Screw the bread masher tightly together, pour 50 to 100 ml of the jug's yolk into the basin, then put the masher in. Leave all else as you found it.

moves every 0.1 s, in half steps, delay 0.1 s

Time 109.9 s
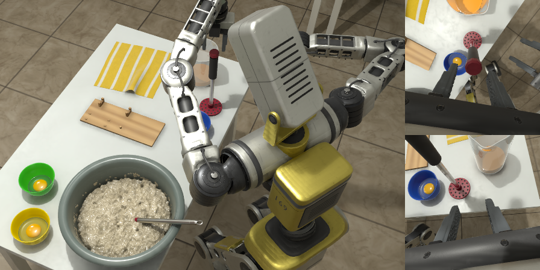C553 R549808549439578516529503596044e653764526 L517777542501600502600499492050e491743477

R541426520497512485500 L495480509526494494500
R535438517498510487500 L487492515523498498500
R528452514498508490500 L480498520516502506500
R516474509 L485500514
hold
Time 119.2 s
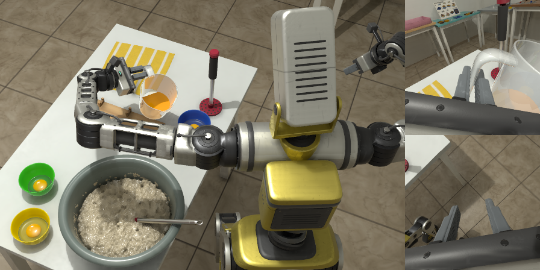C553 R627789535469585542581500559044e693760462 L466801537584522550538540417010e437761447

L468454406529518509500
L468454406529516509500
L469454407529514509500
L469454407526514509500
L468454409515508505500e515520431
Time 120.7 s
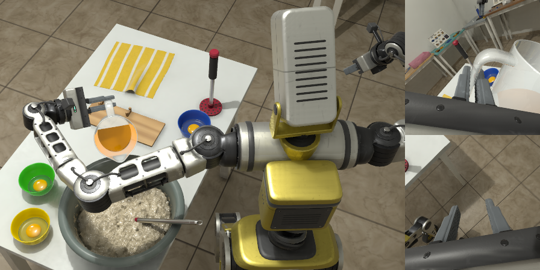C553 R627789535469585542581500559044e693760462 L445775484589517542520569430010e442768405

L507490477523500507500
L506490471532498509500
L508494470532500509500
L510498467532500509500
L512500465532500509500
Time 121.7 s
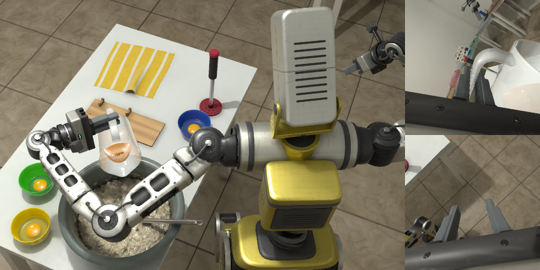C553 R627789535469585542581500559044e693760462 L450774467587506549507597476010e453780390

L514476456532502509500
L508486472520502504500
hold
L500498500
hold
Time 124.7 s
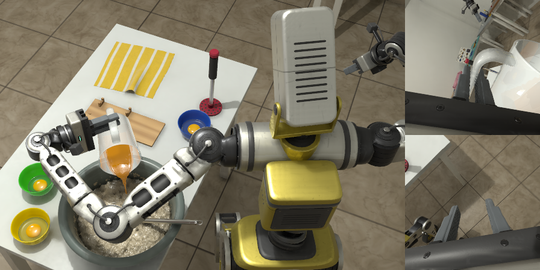C553 R627789535469585542581500559044e693760462 L450773467588505548506597477010e454781390

L487498542467500490500
L490494539467500490500
L490496536468498491500
L490498533468500491500
L491500532467500490500
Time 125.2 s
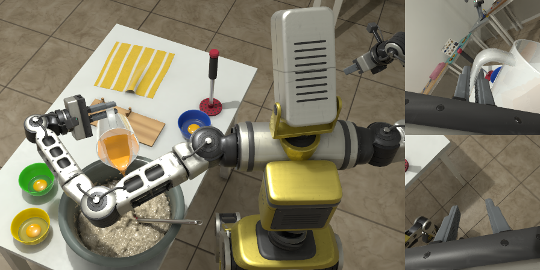C553 R627789535469585542581500559044e693760462 L447774477588513546515584448010e447773397

L494504529465500491500
L494508522468500491500
L497506513481498494500
L499502504494498498500
hold
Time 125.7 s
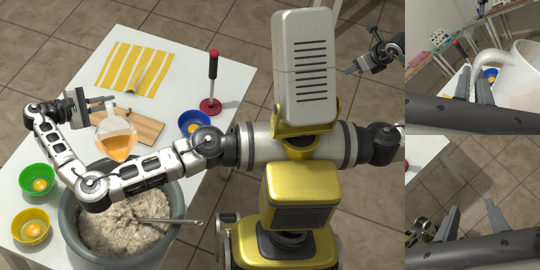C553 R627789535469585542581500559044e693760462 L446775483589517542520568429010e443768404

hold
hold
hold
hold
L500498500497500500500
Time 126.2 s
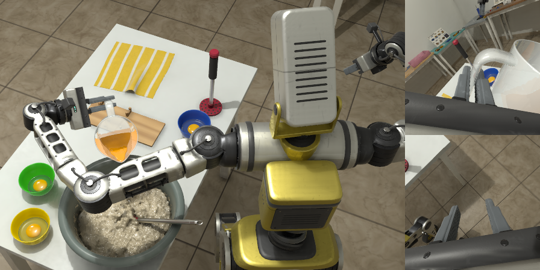C553 R627789535469585542581500559044e693760462 L446775483589517542520568429010e443768404

hold
hold
hold
hold
hold
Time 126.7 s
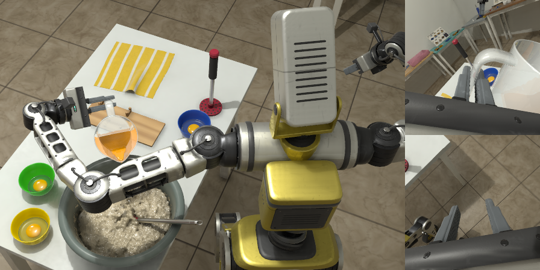C553 R627789535469585542581500559044e693760462 L446775483589518542520567429010e443767404

hold
hold
L500500500
hold
hold
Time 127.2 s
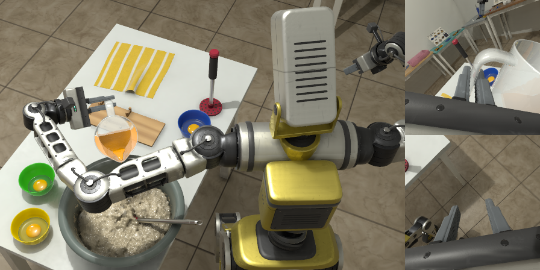C553 R627789535469585542581500559044e693760462 L446775483589518542520567429010e443767404

hold
hold
hold
hold
hold
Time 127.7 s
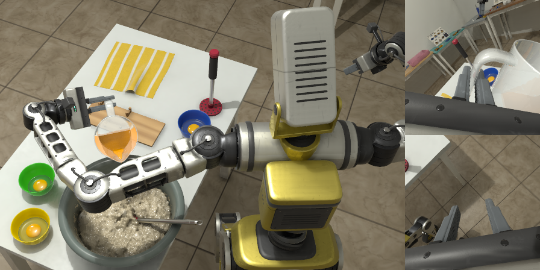C553 R627789535469585542581500559044e693760462 L446775483589518542520567429010e443767404

hold
hold
hold
hold
hold
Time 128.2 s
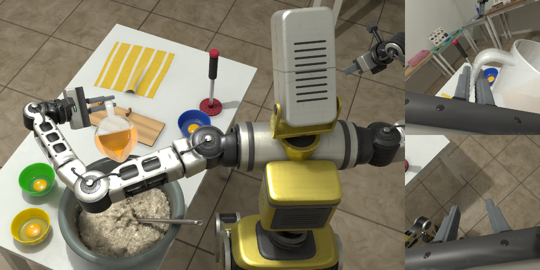C553 R627789535469585542581500559044e693760462 L446775483589518542520567429010e443767404

hold
hold
hold
hold
hold
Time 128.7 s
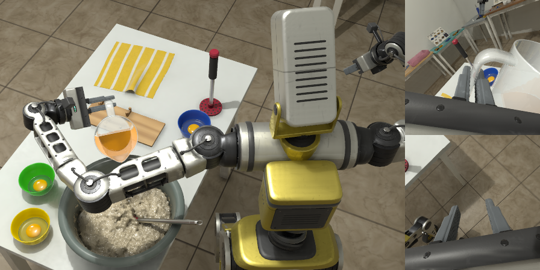C553 R627789535469585542581500559044e693760462 L446775483589518542520567429010e443767404

hold
hold
hold
hold
hold
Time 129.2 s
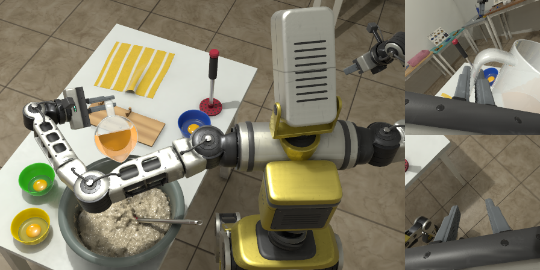C553 R627789535469585542581500559044e693760462 L446775483589518542520567429010e443767404

hold
hold
hold
hold
hold
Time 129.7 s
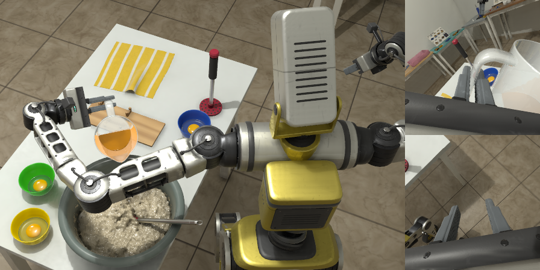C553 R627789535469585542581500559044e693760462 L446775483589518542520567429010e443767404

hold
hold
hold
hold
hold
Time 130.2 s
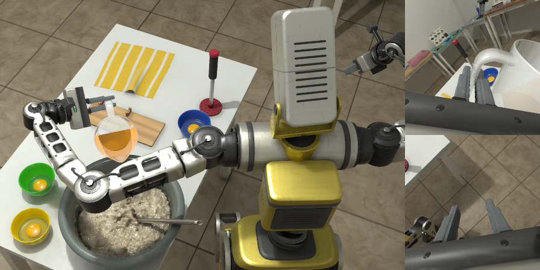C553 R627789535469585542581500559044e693760462 L446775483589518542520567429010e443767404

hold
hold
hold
hold
hold
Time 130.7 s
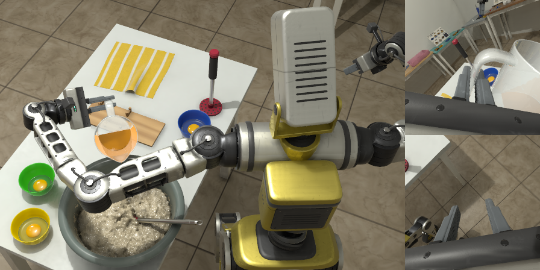C553 R627789535469585542581500559044e693760462 L446775483589518542520567429010e443767404

hold
hold
hold
hold
hold
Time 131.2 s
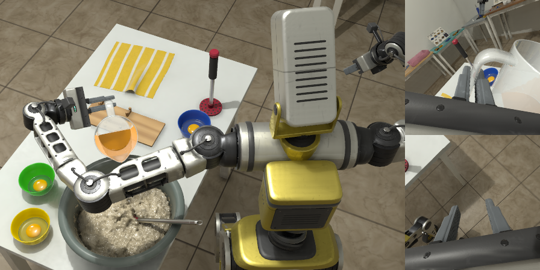C553 R627789535469585542581500559044e693760462 L446775483589518542520567429010e443767404

hold
hold
hold
hold
hold
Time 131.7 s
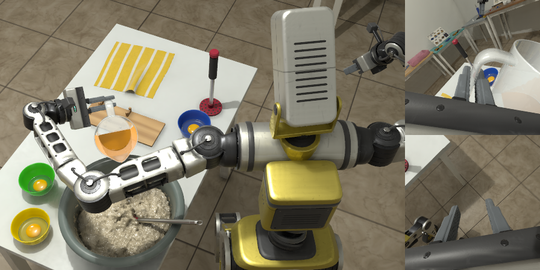C553 R627789535469585542581500559044e693760462 L446775483589518542520567429010e443767404

hold
hold
hold
hold
hold
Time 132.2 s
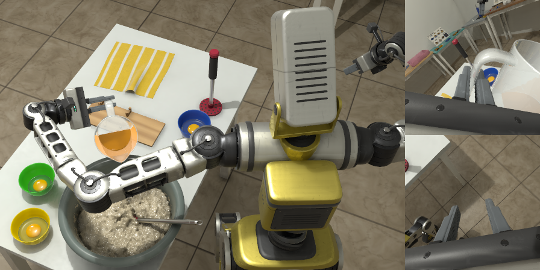C553 R627789535469585542581500559044e693760462 L446775483589518542520567429010e443767404

hold
hold
hold
hold
hold
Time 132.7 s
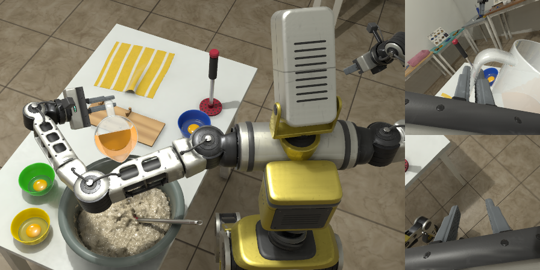C553 R627789535469585542581500559044e693760462 L446775483589518542520567429010e443767404

hold
hold
hold
hold
hold
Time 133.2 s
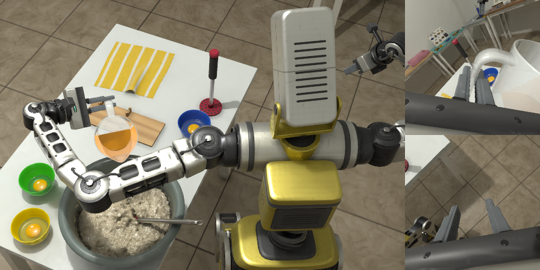C553 R627789535469585542581500559044e693760462 L446775483589518542520567429010e443767404

hold
hold
hold
hold
L502500504
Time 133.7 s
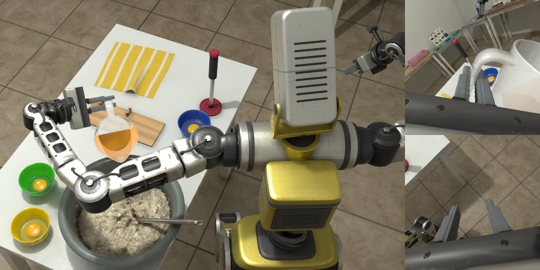C553 R627789535469585542581500559044e693760462 L446775483589518542520567429010e443767404

L509508523494500498500
L520520547488498495500
L528528566478494492500
L530532576469490489500
L532536583467488490500
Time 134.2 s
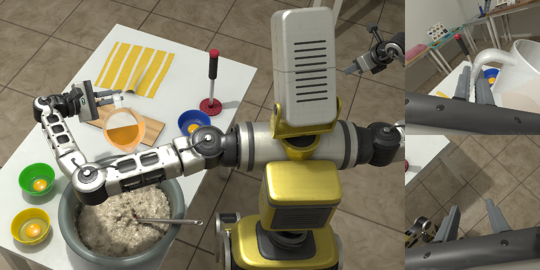C553 R627789534469585542581500559044e693760462 L450780495589519542525557422010e440766409

L533538587469488489500
L535538588471488491500
L534536590472488489500
L534536590475488489500
L534536590477488490500
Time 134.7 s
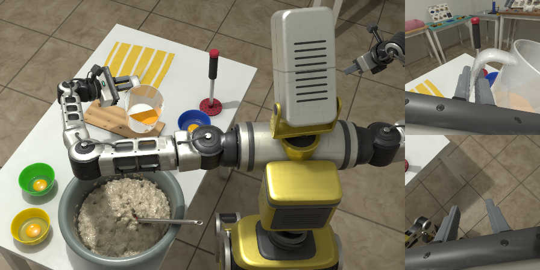C553 R627789535469585542581500559044e693760462 L460790519586522546538532413010e437763425

L535534591479488490500
L535534591479486490500
L535534591482486490500
Re500502500 L535532591484486491500e513498583
L535532591487486491500
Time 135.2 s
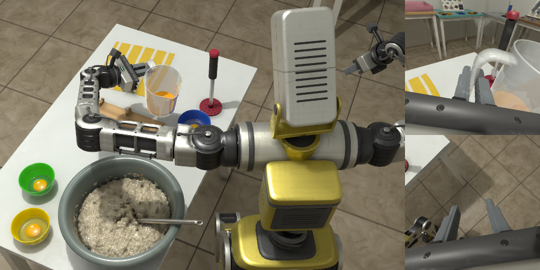C553 R627789535469585542581500559044e693760462 L470800543582523552550512414010e437763446

L535530591488486492500
L535532591490486494500
L537530592490486494500
L538528591492486493500e541518578
L538528591494484495500
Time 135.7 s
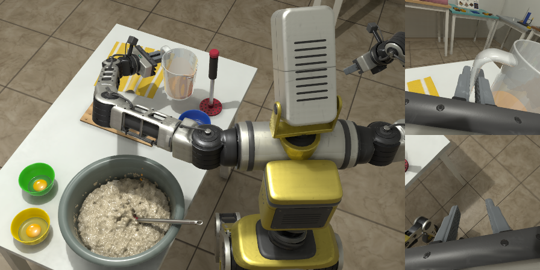C553 R627789535469585542581500559044e693760462 L480809568577524559561500421010e444766468

L537530592494480495500
L536530590494480495500
L533532581497478497500
L528534569500476497500
L518536547500480497500
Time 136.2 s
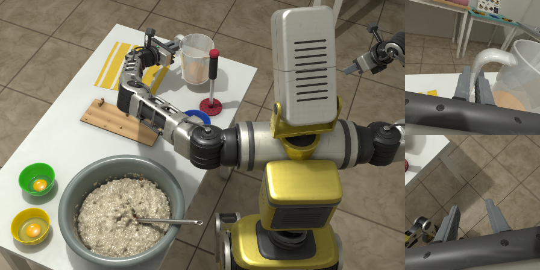C553 R627789535469585542581500559044e693760462 L490819591566524571574496433010e458774486

L509538526498486499500
L502536510
L500530503
L499524502
L500518500
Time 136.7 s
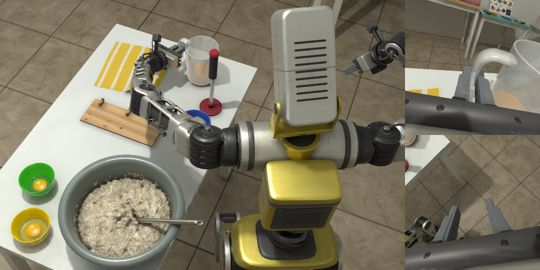C553 R627789535469585542581500559044e693760462 L492829597560524577579496439010e466782490

L498508499
hold
hold
L500500500500500500519
hold
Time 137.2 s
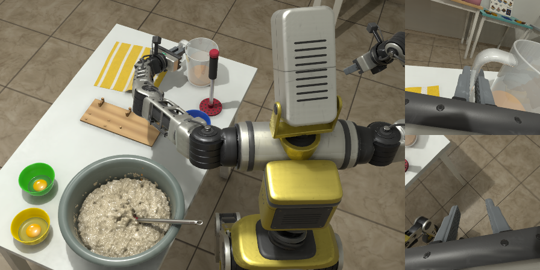C553 R627789535469585542581500559044e693760462 L492830597560524577579496439010e468784491

hold
hold
L500500497
L492498488
L483494477
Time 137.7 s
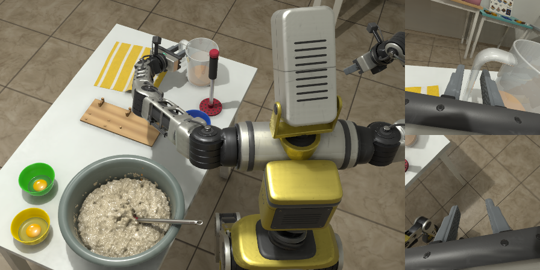C553 R627789535469585542581500559044e693760462 L492830596560524577579496439029e468784491

L472488468e455478472
Re503498500 L472486462
L472488462
L473490466
L484496478
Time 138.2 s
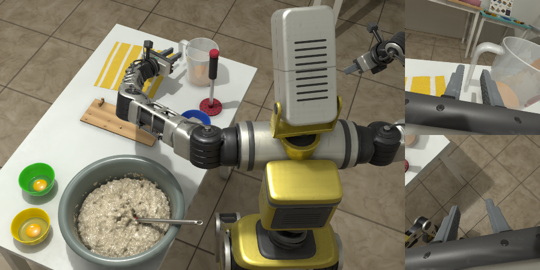C553 R627789534469585542581500559044e693760462 L485827587559524577580496440029e457779483

hold
hold
hold
hold
hold
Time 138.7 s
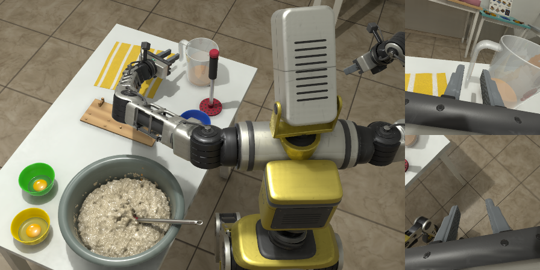C553 R627789534469585542581500559044e693760462 L483827585560524577580496440029e455778480

hold
L493492475503508497500
L488482450504518495500
L506474431505528494500
L536468425505534494500
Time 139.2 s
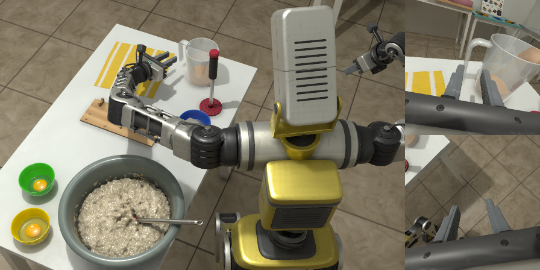C553 R627789535469585542581500559044e693760462 L482825580565522573575495435029e452777477

L555464421507536492500
L563458417507534492531
L563456415508534494500
L555454412508534494500e478474465
Re500498500 L545454414508532494500e481474467
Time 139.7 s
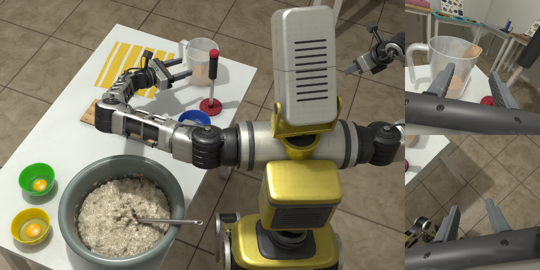C553 R627789534469585542581500559044e693760462 L497814555587512548549496413060e445772467

L538458419508532494500
L541468440507530495500
L542482467505524497500
L527490487503514497500
L510496495
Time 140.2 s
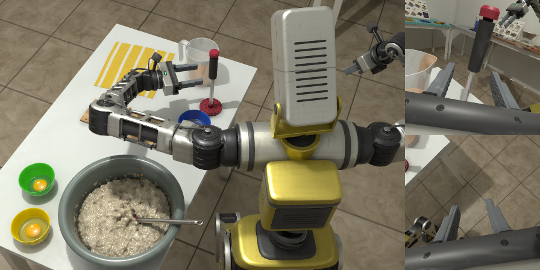C553 R627789535469585542581500559044e693760462 L507805540596506526526500403060e442768463

hold
hold
hold
hold
hold
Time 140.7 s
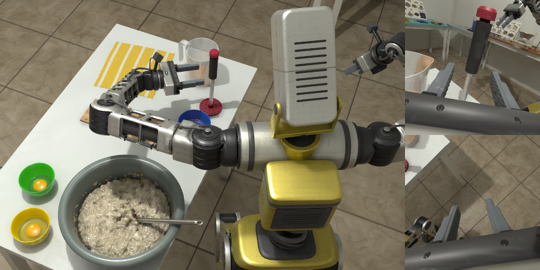C553 R627789535469585542581500559044e693760462 L508805539597506525525500403060e442768463

hold
hold
hold
hold
hold
